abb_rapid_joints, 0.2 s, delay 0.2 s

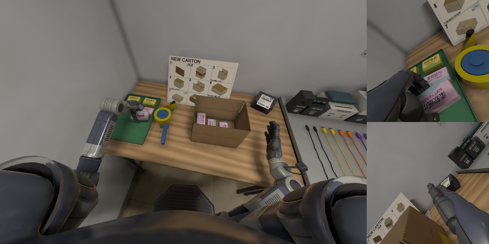R joints 63 -16 -2 101 92 -67 -5, 409 -325 933, 73 68 0, 68 -73 0, 29, tips 55 104 75, 26 143 96, 5 153 102, -18 145 97, -40 123 85. L joints 64 35 -66 94 26 -70 12, 531 305 851, 0 0 -100, -100 -5 0, 47, tips 15 -14 125, 21 -76 126, 4 -76 126, -13 -76 121, -28 -71 109. Torso joints 586. Base. Head 3 56. Camera 103 5 1435, 56 3 -83, 6 -100 0
T_ROB_R: MoveAbsJ [62.6,-15.7,-1.6,101.0,91.6,-67.2,-5.1], vmax, fine, tool0;
T_ROB_R: g_MoveTo 29.4;
T_ROB_R: Set_thumb [54.9,103.6,74.8];
T_ROB_R: Set_index [26.5,143.1,96.4];
T_ROB_R: Set_middle [4.8,152.8,102.2];
T_ROB_R: Set_ring [-17.6,145.3,97.1];
T_ROB_R: Set_little [-40.0,122.7,85.4];
T_ROB_L: MoveAbsJ [63.6,34.8,-65.9,93.9,25.6,-70.3,11.7], vmax, fine, tool0;
T_ROB_L: g_MoveTo 47.2;
T_ROB_L: Set_thumb [14.8,-13.8,124.6];
T_ROB_L: Set_index [20.9,-76.0,125.6];
T_ROB_L: Set_middle [4.2,-76.2,125.6];
T_ROB_L: Set_ring [-12.6,-76.2,121.2];
T_ROB_L: Set_little [-27.9,-71.3,109.3];
Set_torso [586.4];
Set_base [0.0,0.0,0.0];
Set_head [3.5,56.1];

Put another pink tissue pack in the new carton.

T_ROB_R: g_MoveTo 29.2;
T_ROB_R: Set_thumb [54.7,104.0,74.7];
T_ROB_R: Set_index [26.5,143.5,97.2];
T_ROB_R: Set_middle [4.6,152.9,102.2];
T_ROB_R: Set_ring [-17.5,144.8,97.5];
T_ROB_R: Set_little [-39.9,122.6,85.5];
T_ROB_L: MoveAbsJ [56.7,49.1,-60.7,98.9,45.5,-81.6,4.1], vmax, fine, tool0;
T_ROB_L: g_MoveTo 31.5;
T_ROB_L: Set_thumb [15.7,-40.7,118.6];
T_ROB_L: Set_index [21.0,-62.3,122.7];
T_ROB_L: Set_middle [4.2,-68.7,123.6];
T_ROB_L: Set_ring [-12.4,-74.2,120.8];
T_ROB_L: Set_little [-27.8,-71.0,109.3];
Set_base [0.0,0.1,0.0];
